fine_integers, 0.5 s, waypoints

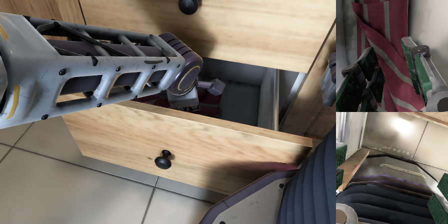R 347 53 346, 0 0 -100, 0 -100 0, 112. L 447 348 172, 51 -2 -86, -80 -37 -47, 35. Camera 26 261 616, 62 21 -75, 29 -96 -2
34718,5343,34594,31393,3,-36,11191,44686,34834,17205,-22999,15610,-6493,3514

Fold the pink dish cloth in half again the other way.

34716,5357,34591,31402,3,-20,11194,42169,40166,16543,-29635,10691,-6024,3514
